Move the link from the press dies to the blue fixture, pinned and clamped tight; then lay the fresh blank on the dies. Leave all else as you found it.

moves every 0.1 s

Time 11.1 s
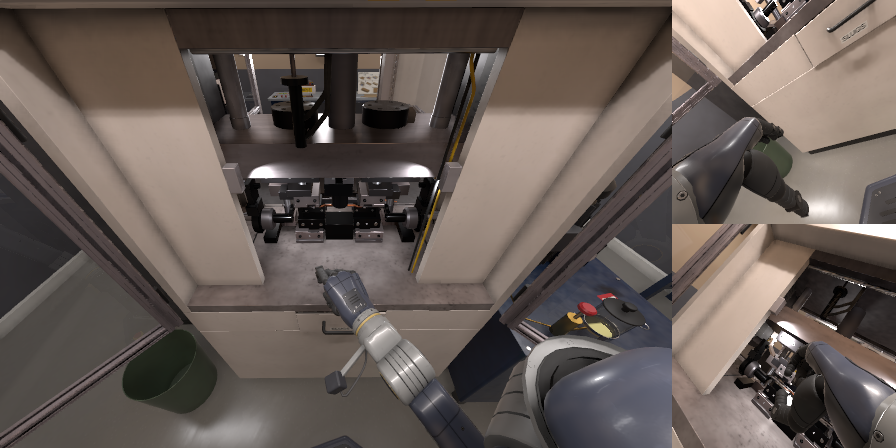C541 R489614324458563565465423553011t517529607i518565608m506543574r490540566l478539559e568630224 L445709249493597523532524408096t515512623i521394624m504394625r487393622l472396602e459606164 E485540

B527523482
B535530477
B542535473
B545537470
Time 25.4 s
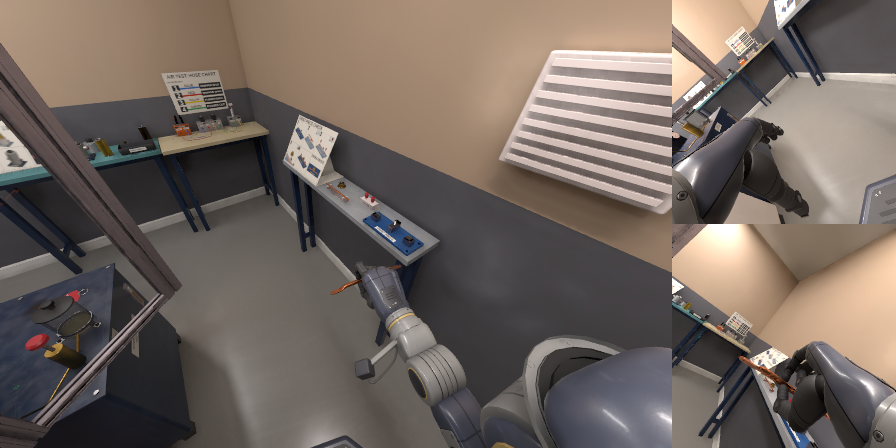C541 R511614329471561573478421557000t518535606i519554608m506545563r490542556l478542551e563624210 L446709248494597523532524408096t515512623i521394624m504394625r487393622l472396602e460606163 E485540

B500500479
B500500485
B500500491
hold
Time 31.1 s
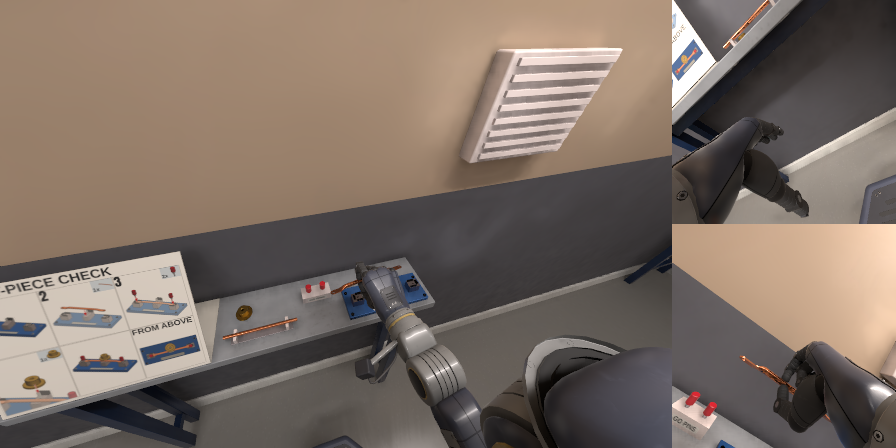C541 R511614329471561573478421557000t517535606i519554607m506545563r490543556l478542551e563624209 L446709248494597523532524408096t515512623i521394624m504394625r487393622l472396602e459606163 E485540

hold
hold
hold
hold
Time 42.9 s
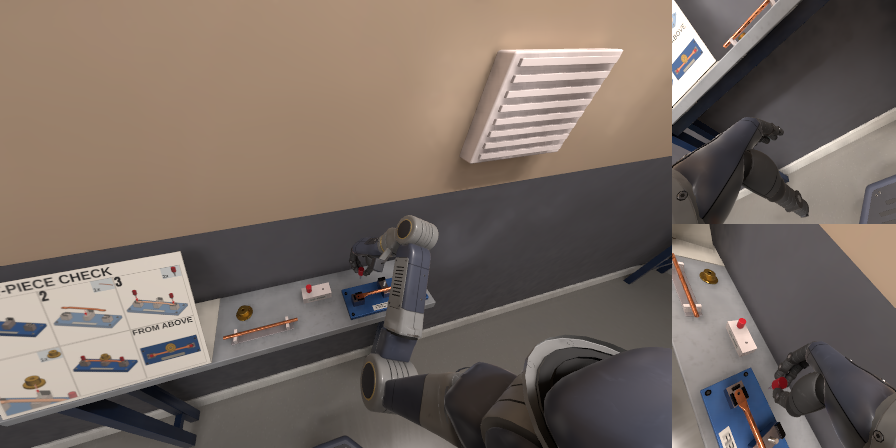C541 R520636352500600500424500565009t516535624i524561625m506557625r490541557l478541552e523631280 L446709248494597523532524408096t515512623i521394624m504394625r487393622l472396602e459606163 E485540

R550496504500488500500
R545496504500489499500r499502499
R535497502500491499500
R528497502500493500500e529499511
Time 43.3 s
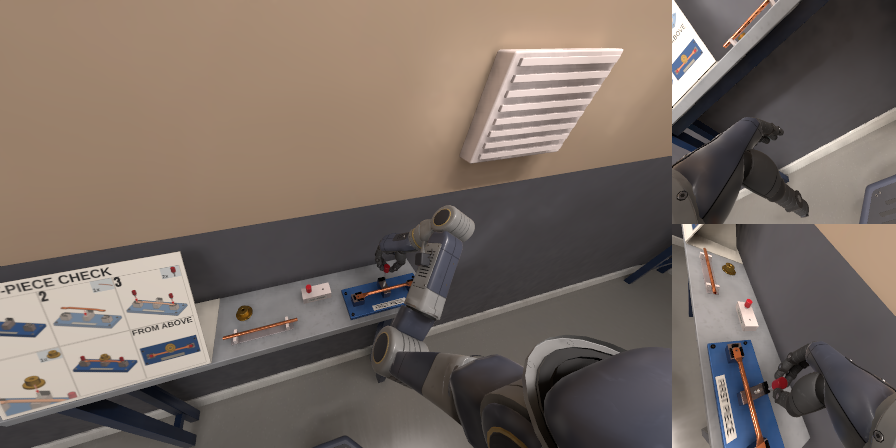C541 R538634354500600500415500553009t516535623i524560625m506557625r490543556l478541551e529627290 L446709248494597523532524408096t515512623i521394624m504394625r487393622l472396602e459606163 E485540

R527498502500494500500e546505504
R534504499500493500500e553505499
R542510497500491500500e550502496
R540513495500492500500e538500495
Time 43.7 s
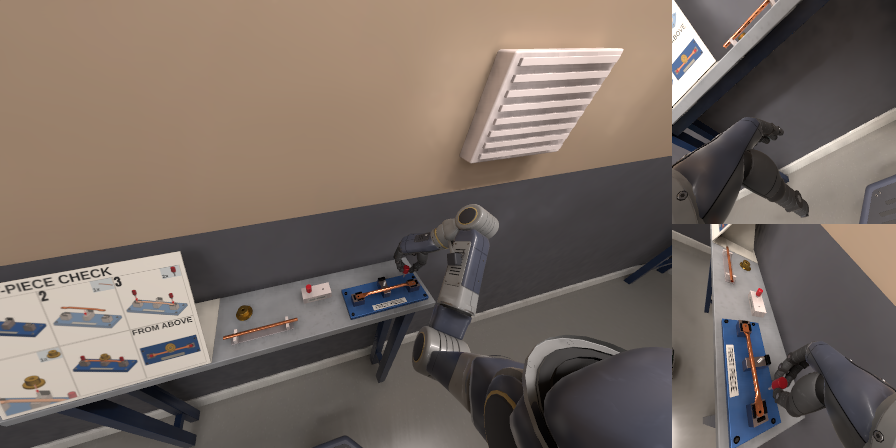C541 R553637354500600500409500542009t516535623i524560625m506557625r490543556l478541551e550628291 L446709248494597523532524408096t515512623i521394624m504394625r487393622l472396602e459606163 E485540

R531513495500495500500e523500495
R516508496e511500496
R505502498
hold
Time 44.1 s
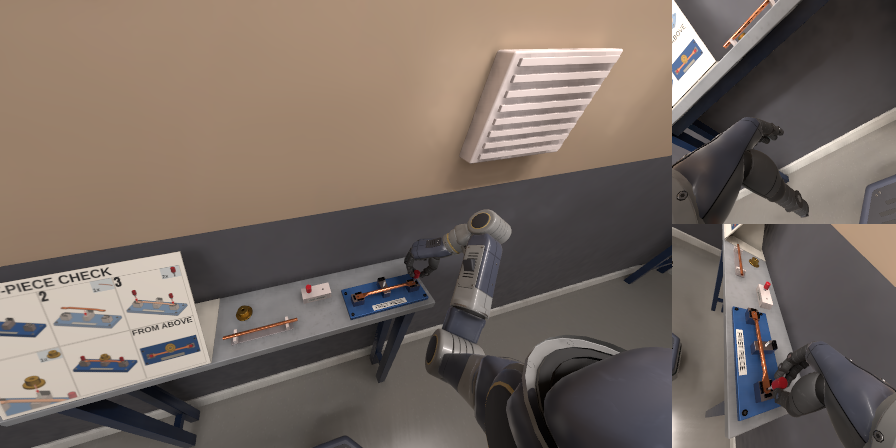C541 R560640353500600500408500539009t516535623i524560625m506557625r490543556l478541551e556628289 L446709248494597523532524408096t515512623i521394624m504394625r487393622l472396602e459606163 E485540

hold
hold
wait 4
R499502499501499501500
R499505498502499502500i497488496m500493497
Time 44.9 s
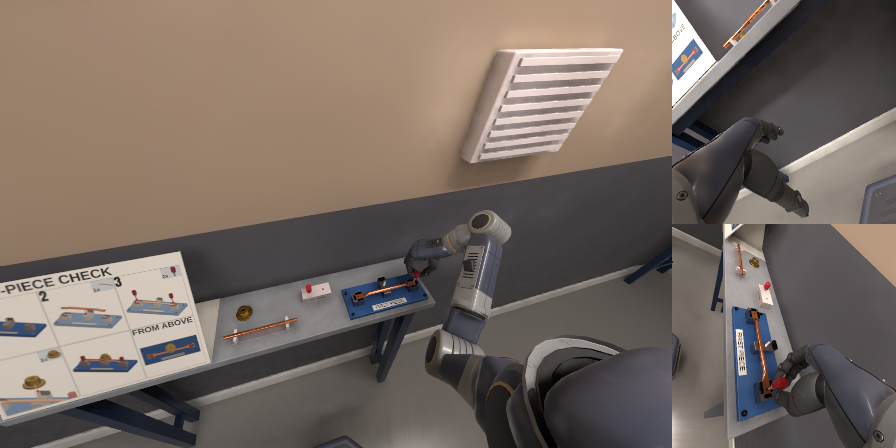C541 R559641353499600501408499539009t516535623i524560625m506557625r490543556l478541551e556628289 L446709248494597523532524408096t515512623i521394624m504394625r487393622l472396602e459606163 E485540

R500507498
R500506499
R500506499
R499508499
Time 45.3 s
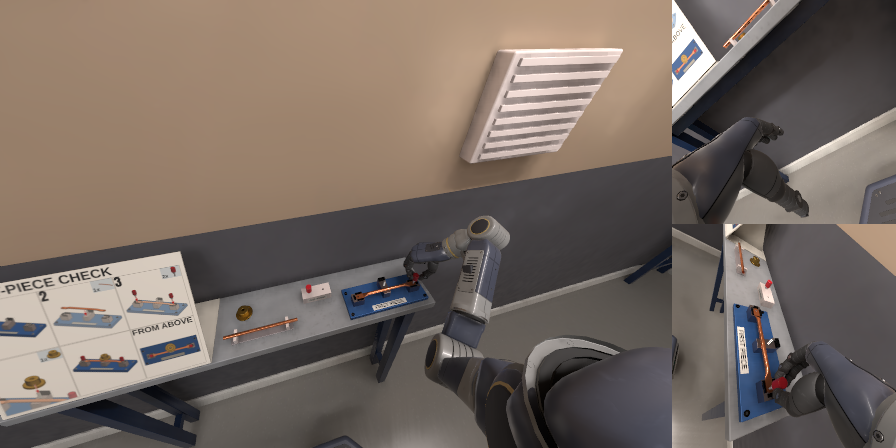C541 R560644353498600501408498539009t516535623i524561625m506557625r490543556l478541551e556629287 L446709248494597523532524408096t515512623i521394624m504394625r487393622l472396602e459606163 E485540

R499509499
R500508499
R500504499
hold
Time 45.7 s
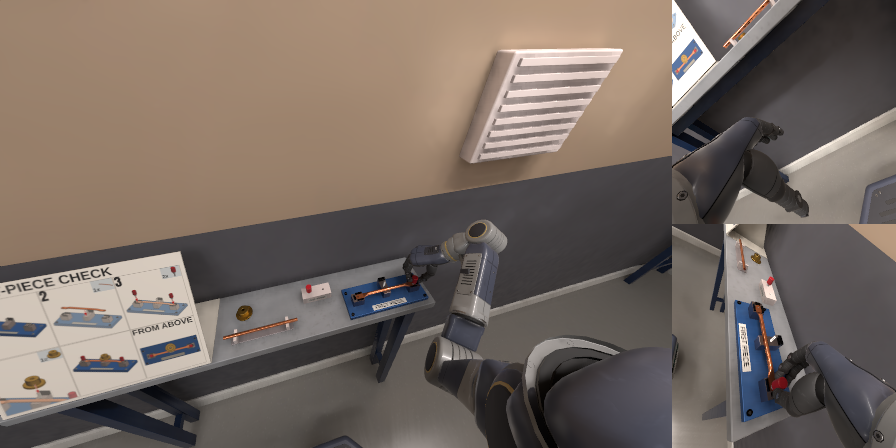C541 R560647353498600501408498539009t516535623i524561625m506557625r490543556l478541551e556630286 L446709248494597523532524408096t515512623i521394624m504394625r487393622l472396602e459606163 E485540

hold
Rt500508498i499494498m500496498
Rt500501500i500500501m500499500
Rt500499500i500502500m500502500
Rt500498500i500503500m500503500
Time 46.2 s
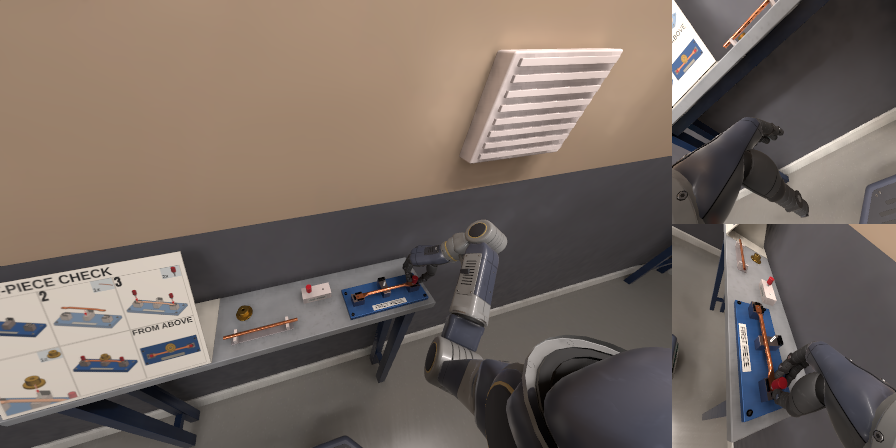C541 R560647353498600501408498539011t515534624i524562626m506558625r490543556l478541551e556630286 L446709248494597523532524408096t515512623i521394624m504394625r487393622l472396602e459606163 E485540

Rt500496500i500503499m500505500
Rt500491500i500507500m500511500r500499502l500499501
Rm500511500r501497503l501497503
Rm500507500r500498506l501498505
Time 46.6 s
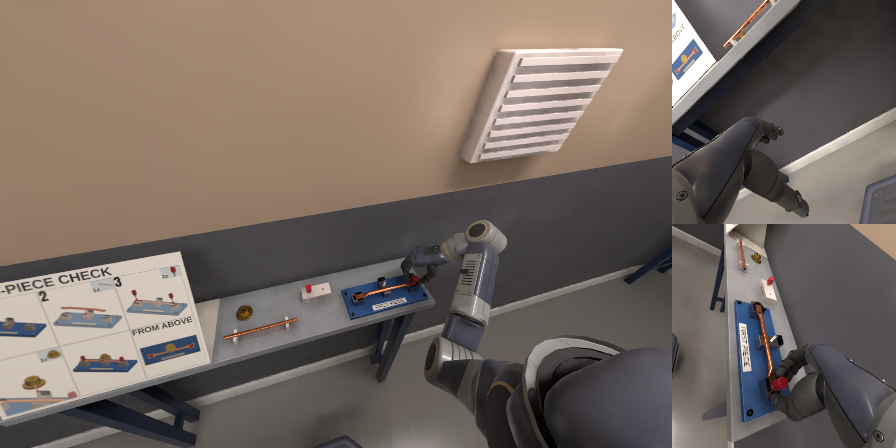C541 R560647353498600501408498539027t515526624i524569626m506568625r490542557l478540552e556630286 L446709248494597523532524408096t515512623i521394624m504394625r487393622l472396602e459606163 E485540

Rt500497500r500499504
Rr500500503
R499493499r500500502l500501503
R499480499r500500502
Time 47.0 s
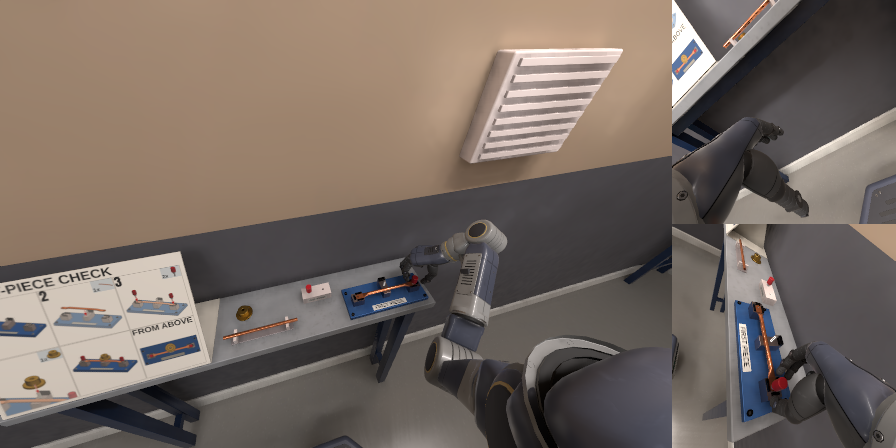C541 R559646353498600501408498539031t515524624i524570626m507570625r490541562l479539556e556630286 L446709248494597523532524408096t515512623i521394624m504394625r487393622l472396602e459606163 E485540

R489476498500503500500r500500502l500500503
R472483497500506500500r500500502
R458492496500508500500r500500502
R451498495500510500500r500500502
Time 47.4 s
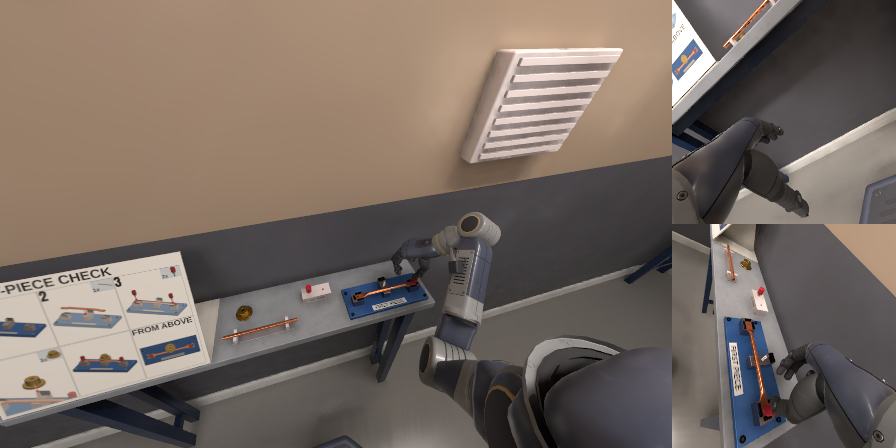C541 R549639352499600501411498546032t515523624i524570626m507570625r490540565l478539559e552631285 L446709248494597523532524408096t515512623i521394624m504394625r487393622l472396602e459606163 E485540

R449501495500511500500
R450502495500510500500
R450502495500510500500
R450502495500510500500
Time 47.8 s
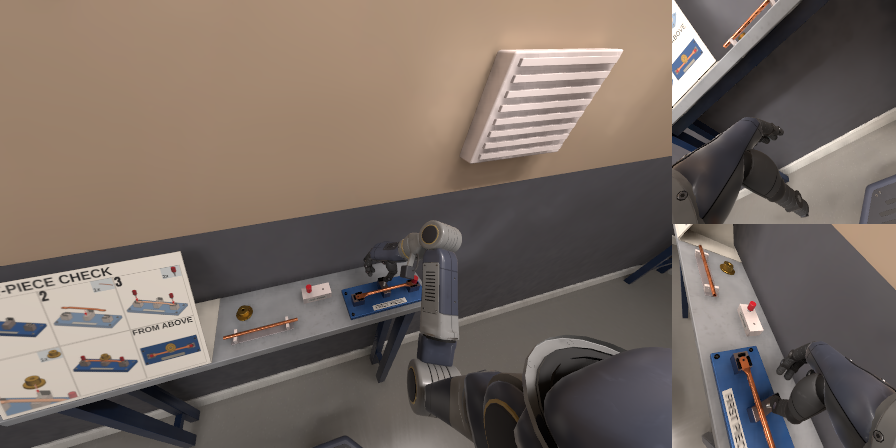C541 R527640351499600501420499560032t515523624i524570626m507570625r490540566l478539559e544635278 L446709248494597523532524408096t515512623i521394624m504394625r487393622l472396602e459606163 E485540

R450502495500510500500
R450502495500511500500
R449502495500511500500
R449502495500510500500
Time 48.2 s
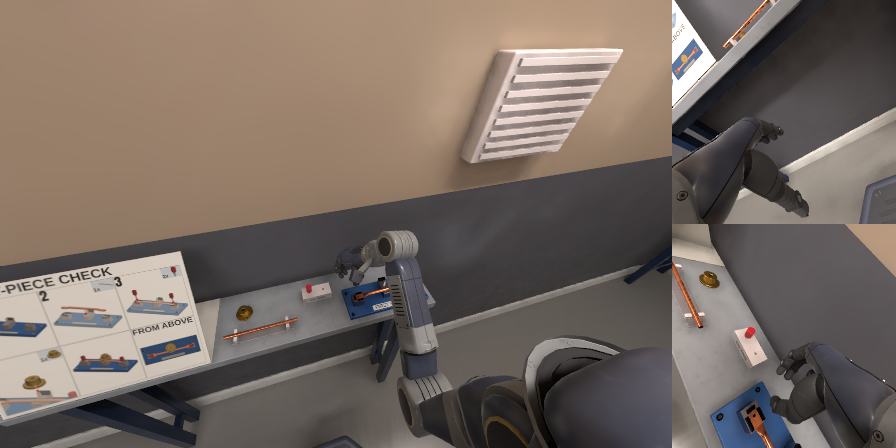C541 R507641349500600501429500570032t515523624i524570626m507570625r490540566l478539559e540636274 L446709248494597523532524408096t515512623i521394624m504394625r487393622l472396602e459606163 E485540

R450502496500510501500
R450502496500510501500
R455502496500510500500
R463501496500508500500
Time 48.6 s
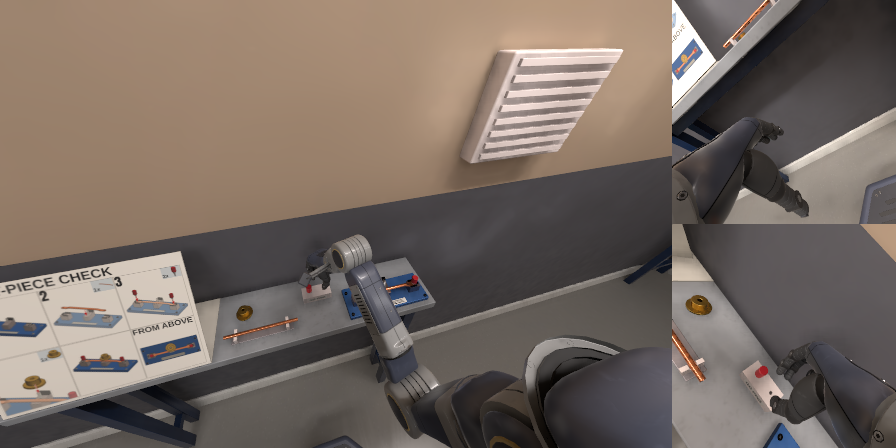C541 R483642348500600500442500581032t515523624i524570626m507570625r490540566l478539559e534635275 L446709248494597523532524408096t515512623i521394624m504394625r487393622l472396602e459606163 E485540

R476500497500505500500
R490500498
hold
hold
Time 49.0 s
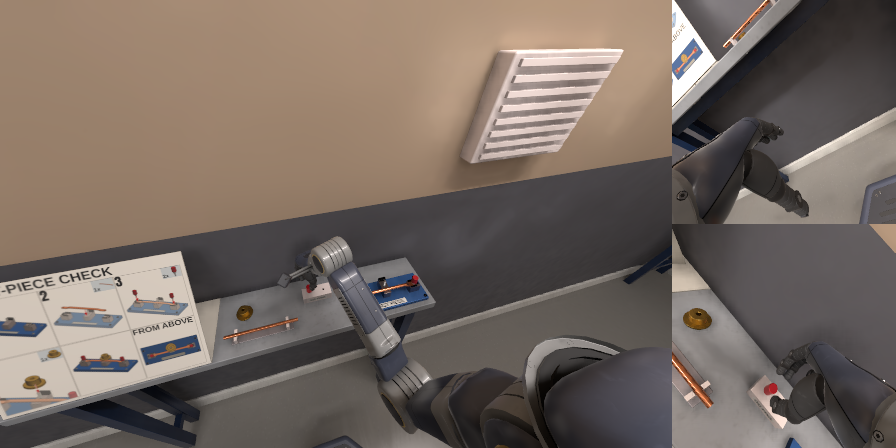C541 R477642347501600500446501584032t515523624i524570626m507570625r490540566l478539559e532634277 L446709248494597523532524408096t515512623i521394624m504394625r487393622l472396602e459606163 E485540

hold
hold
R501500499
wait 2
R501499500
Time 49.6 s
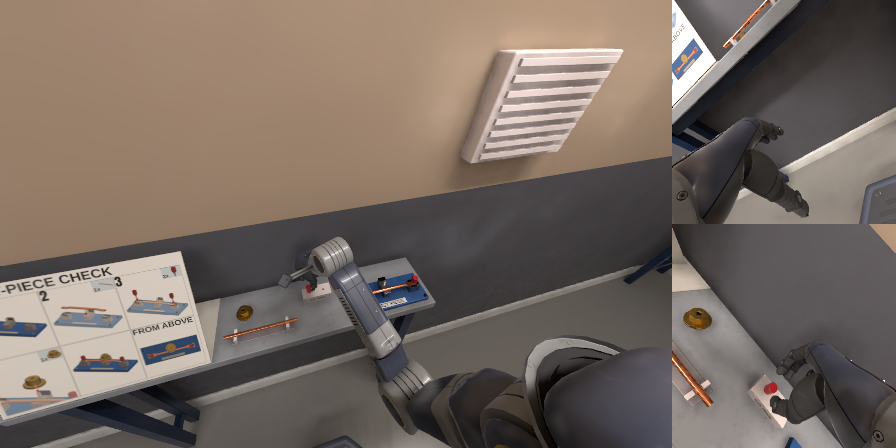C541 R477642347500600500445500584032t515523624i524570626m507570625r490540566l478539559e532634276 L446709248494597523532524408096t515512623i521394624m504394625r487393622l472396602e459606163 E485540

hold
hold
R501509498
R500517498
R500519498
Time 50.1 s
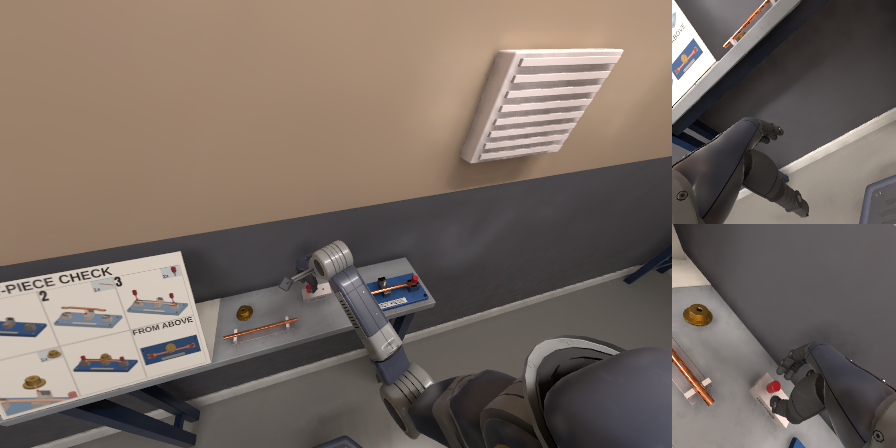C541 R477646347500600500446500584032t515523624i524570626m507570625r490540566l478539559e533635275 L446709248494597523532524408096t515512623i521394624m504394625r487393622l472396602e459606163 E485540

R500515499
R501509499
hold
hold
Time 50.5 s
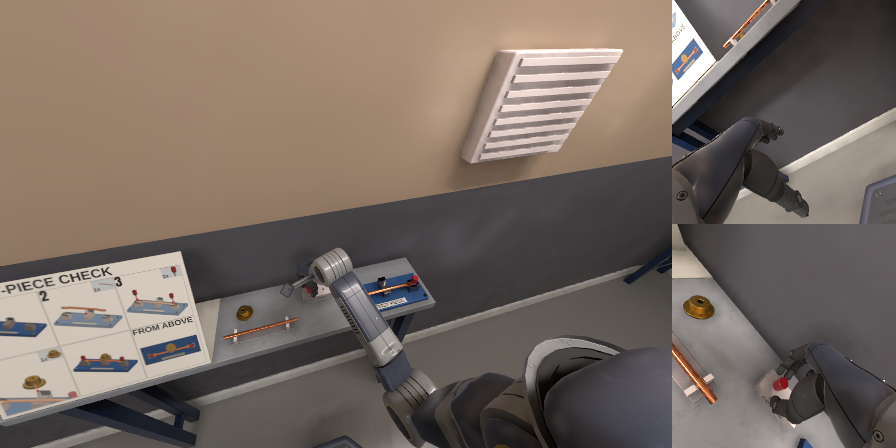C541 R477651347500600500445500584032t515523624i524570626m507570625r490540566l478539559e534636272 L446709248494597523532524408096t515512623i521394624m504394625r487393622l472396602e459606163 E485540

hold
Rt500503500i500494499m500496500
Rt500504500i500493499m500495500
Rm500495500
Rt500503500i500496500m500495500
